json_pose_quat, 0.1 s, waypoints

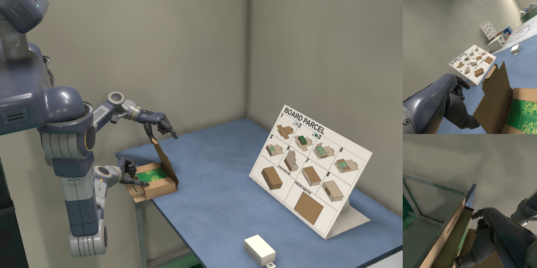R 380 180 46, 89 -1 -46, 1 100 0, 66, tips 15 -7 123, 16 104 123, 6 44 75, -10 40 66, -22 39 60. L 512 228 139, 33 -38 -87, -60 62 -50, 48, tips 15 -5 124, 15 -91 126, 6 -44 74, -10 -40 66, -22 -39 60. Base. Camera -107 -1206 955, 42 78 -45, 87 -48 -2
{"right": {"position": [0.380, 0.180, 0.046], "rotation": [0.518, 0.002, 0.855, -0.002], "gripper": 0.066, "thumb": [0.015, -0.007, 0.123], "index": [0.016, 0.104, 0.123], "middle": [0.006, 0.044, 0.075], "ring": [-0.010, 0.040, 0.066], "little": [-0.022, 0.039, 0.060]}, "left": {"position": [0.512, 0.228, 0.139], "rotation": [0.087, -0.361, 0.896, -0.245], "gripper": 0.048, "thumb": [0.015, -0.005, 0.124], "index": [0.015, -0.091, 0.126], "middle": [0.006, -0.044, 0.074], "ring": [-0.010, -0.040, 0.066], "little": [-0.022, -0.039, 0.060]}, "base": [0.000, 0.000, 0.000]}

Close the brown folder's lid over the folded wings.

{"right": {"position": [0.365, 0.179, 0.047], "rotation": [0.518, 0.004, 0.855, 0.001], "gripper": 0.064, "thumb": [0.019, -0.008, 0.123], "index": [0.016, 0.098, 0.125], "ring": [-0.010, 0.041, 0.066], "little": [-0.021, 0.039, 0.060]}, "left": {"position": [0.467, 0.225, 0.121], "rotation": [0.086, -0.375, 0.892, -0.238], "gripper": 0.049, "thumb": [0.019, -0.004, 0.124], "index": [0.015, -0.092, 0.126], "middle": [0.006, -0.043, 0.074], "little": [-0.021, -0.039, 0.060]}}
